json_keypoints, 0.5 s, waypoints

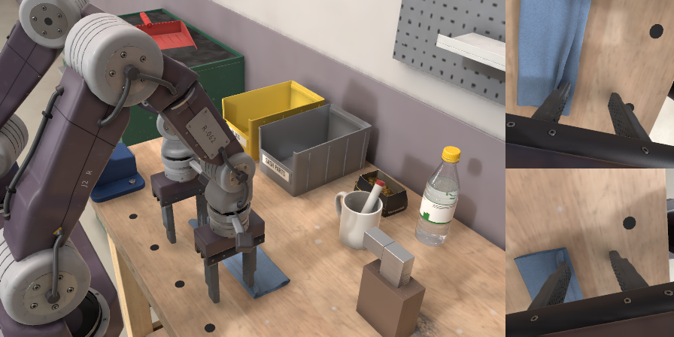R 355 -168 906, 0 0 -100, -100 0 0, 60. L 356 16 907, 0 0 -100, -100 0 0, 59. Camera 43 -729 1582, 45 71 -55, 85 -53 0
{"right": {"points": [354.9, -167.7, 1026.0, 395.3, -167.6, 906.1, 315.0, -167.6, 906.0]}, "left": {"points": [355.3, 15.4, 1027.0, 316.1, 15.8, 906.8, 395.5, 15.5, 907.1]}}

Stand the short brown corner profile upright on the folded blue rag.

{"right": {"points": [351.5, -171.7, 1051.0, 392.7, -171.7, 931.4, 312.4, -171.9, 930.7]}, "left": {"points": [355.3, 15.4, 1033.0, 316.1, 15.8, 912.8, 395.5, 15.6, 913.1]}}
